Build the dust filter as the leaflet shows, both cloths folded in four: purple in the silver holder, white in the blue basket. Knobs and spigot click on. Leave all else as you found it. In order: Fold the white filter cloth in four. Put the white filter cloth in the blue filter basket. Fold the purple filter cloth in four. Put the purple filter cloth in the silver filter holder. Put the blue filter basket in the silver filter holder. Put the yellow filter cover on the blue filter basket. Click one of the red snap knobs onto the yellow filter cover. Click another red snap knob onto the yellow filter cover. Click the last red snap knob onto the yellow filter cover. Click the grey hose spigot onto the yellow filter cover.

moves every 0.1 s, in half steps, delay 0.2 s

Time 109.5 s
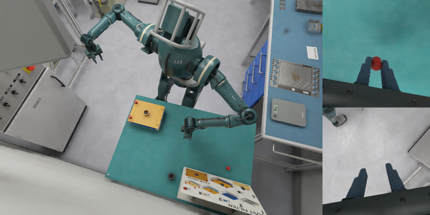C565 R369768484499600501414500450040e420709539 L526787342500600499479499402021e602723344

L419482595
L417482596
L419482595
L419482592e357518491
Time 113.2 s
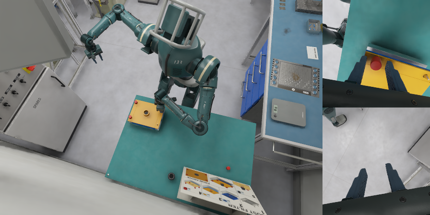C565 R369768484499600501414500450040e420709539 L487789387499600500479500402040e542740336

L515450486
L540450460
L564466436
L583494424
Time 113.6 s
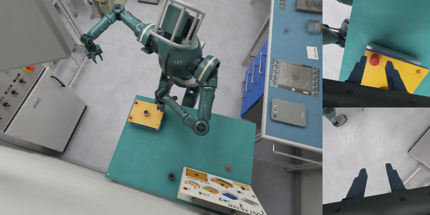C565 R369768484499600501414500450040e420709539 L489781386499600500479500402040e543737335

L590512417
L590518414
L590520414
L591520415
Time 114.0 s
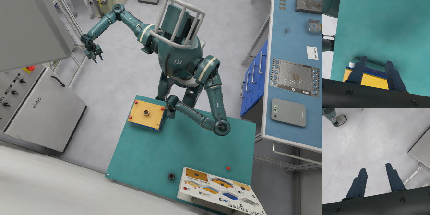C565 R369768484499600501414500450040e420709539 L506780369499600500479500402040e568731332

L590520414
L589520412
L591520411
L592520410
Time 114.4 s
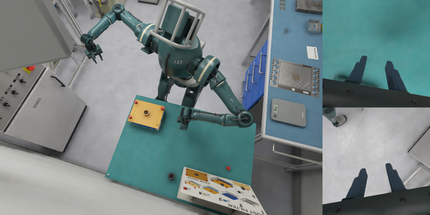C565 R369768484499600501414500450040e420709539 L525784351499600500479500402040e597724340

L592520410
L592520413
L590518414
L591518415
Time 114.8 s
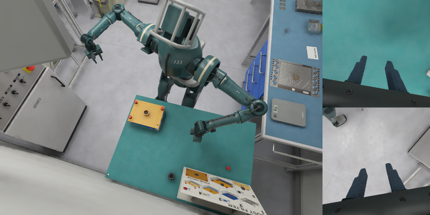C565 R369768484499600501414500450040e420709539 L544789332499600500479500402040e613715351

L591518415
L593518414
L592518413
L592518413
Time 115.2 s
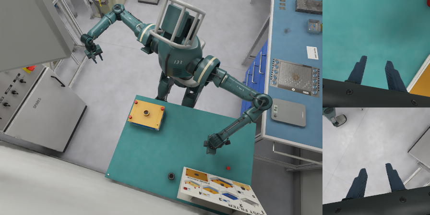C565 R369768484499600501414500450040e420709539 L563792314499600500479500402040e618711357

L590518414
L585518417
L572522430
L553530447
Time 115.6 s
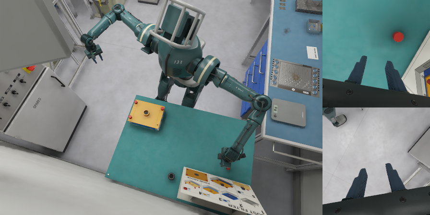C565 R369768484499600501414500450040e420709539 L582796296499600500479500402040e618711356

L531538469
L512546486
L502540496
L497522500
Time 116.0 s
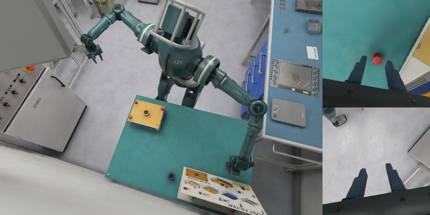C565 R369768484499600501414500450040e420709539 L592803286499600500479500402040e613716352

hold
hold
hold
L500500500500500500460
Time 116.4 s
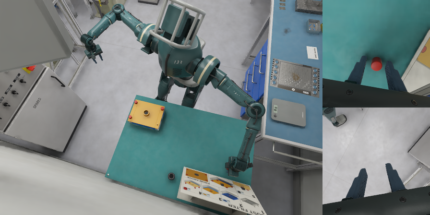C565 R369768484499600501414500450040e420709539 L592807286499600500479500402040e612718351

hold
hold
hold
hold
hold
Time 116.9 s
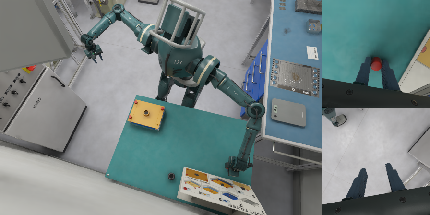C565 R369768484499600501414500450040e420709539 L592807286499600500479500402021e612718351

L498484501
L494458505
L469446519
L430456543
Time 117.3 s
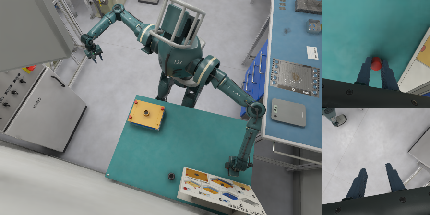C565 R369768484499600501414500450040e420709539 L591805287499600500479500402021e612718351

L402472562
L392478570
L391480571
L391482571
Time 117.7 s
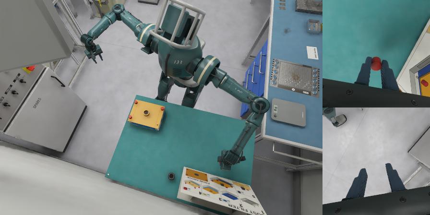C565 R369768484499600501414500450040e420709539 L576796296500600499479499402021e615713354

L391484571
L391482568
L391480565
L388480565
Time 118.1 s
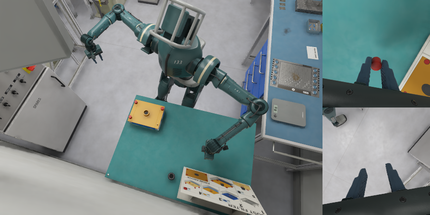C565 R369768484499600501414500450040e420709539 L554792311499600499479499402021e614715352

L390480566e442530456
L391480568e433532455
L391480568
L392482570
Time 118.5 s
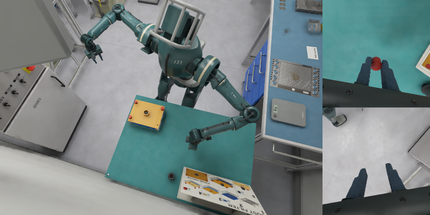C565 R369768484499600501414500450040e420709539 L531788325499600500479499402021e605721345

L391480568
L391480568
L390480566
L391482568
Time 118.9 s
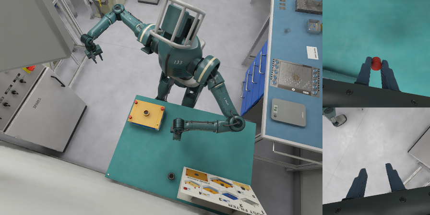C565 R369768484499600501414500450040e420710539 L509784339499600500479500402021e587729336

L395484567e379514489
L404484563
L428498547
L459526526
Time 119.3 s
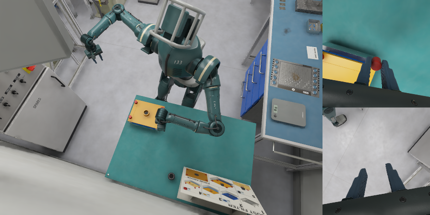C565 R369768484499600501414500450040e420710539 L486780354500600500479500402021e561734332

L486536508
L497522502
hold
hold
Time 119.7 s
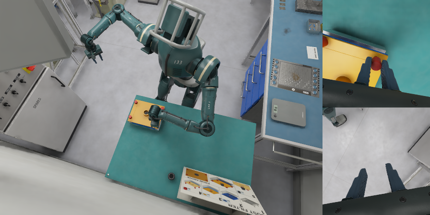C565 R369768484499600501414500450040e420709539 L479784359499600500479500402021e549737334

hold
L502504499
L502510499
L500514500
L500514500
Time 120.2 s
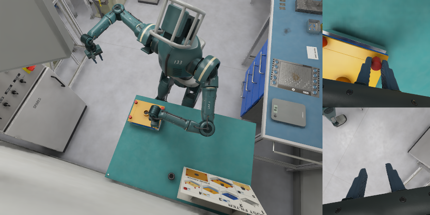C565 R369768484499600501414500450040e420709539 L479785359499600500479500402021e550738334

L500514500
L500514500
L499514498
L499516498
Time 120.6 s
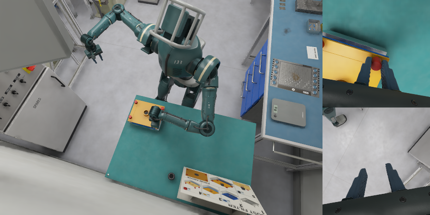C565 R369768484499600501414500450040e420709539 L479788359499600500479500402021e550739334

L500516497
hold
hold
hold
hold
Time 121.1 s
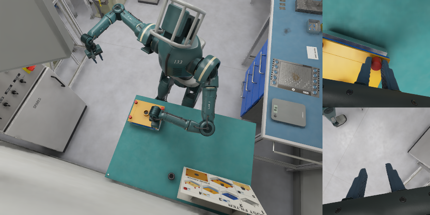C565 R370768485499600501414500450040e420709539 L479788359499600500479500402021e550739334

hold
L499502498500500500535
hold
hold
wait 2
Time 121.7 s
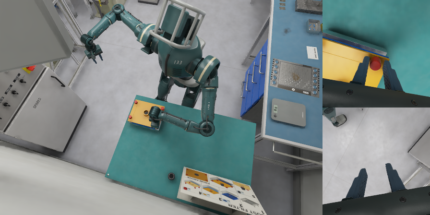C565 R369768484499600501414500450040e420710539 L479789359499600500479500402034e550739334

hold
hold
hold
L500486500
L500466500
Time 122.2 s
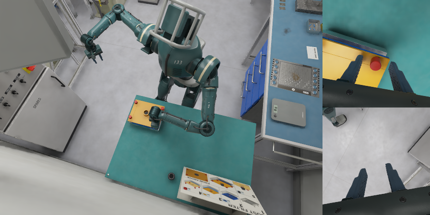C565 R369768484499600501414500450040e420709539 L479788359499600500479500402056e550739334

L506452478499502496500
L517454439497510490500
L526472405496516485500
L533498385495522481500
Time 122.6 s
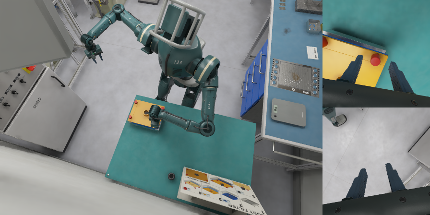C565 R369768484499600501414500450040e420709539 L479783357500600500479499402056e550737334

L534518376494524479500
L535524371493524480500
L533524369491524482500
L533524369488524481500
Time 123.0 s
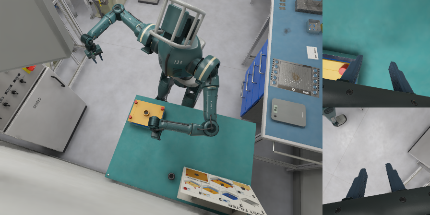C565 R369768484499600501414500450040e420709539 L485781335512599496465500406056e553731332

L533524372488524481500
L530522371488524481500e479484499
L530522371487524482500
L531522369485524484500
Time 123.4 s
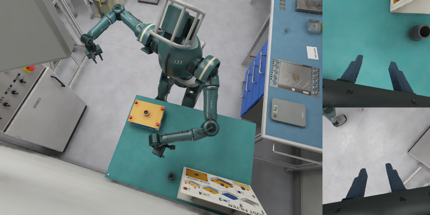C565 R369768484499600501414500450040e420709539 L492786308524596487450501414056e552729331

L527530384486522485500
L521542409489518488500
L513556445492512493500
L503560475
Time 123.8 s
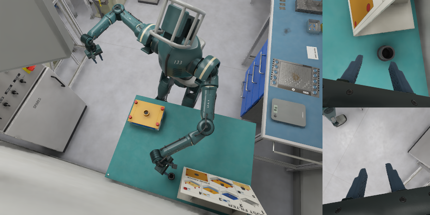C565 R369768484499600501414500450040e420710539 L498791282532591475436501423056e545728332

L498548494
L498526501
hold
hold
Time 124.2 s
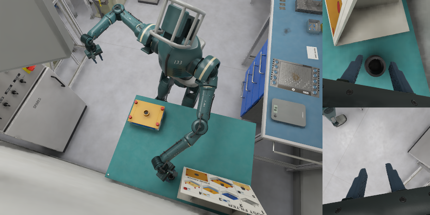C565 R369768484499600501414500450040e420710539 L500801275533590471433501426056e540733334

hold
L500500500500500500460
L500500500500500500460
L500500500500500500460
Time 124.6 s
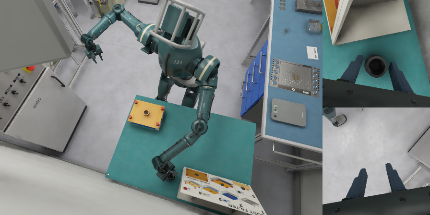C565 R369768484499600501414500450040e420710539 L500802275533589470433500426056e540733334

L500500500500500500460
L498500501500500500464
hold
L498486501
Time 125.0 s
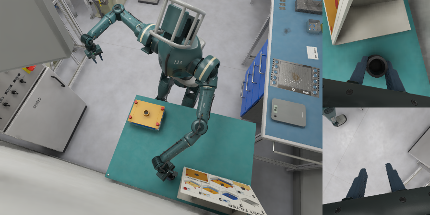C565 R369768484499600501414500450040e420710539 L500802275533589470433500426035e540733334

L499460506
L491444527500504500500
L474446565500512500500e535472486
L461456595500516500500e530478490
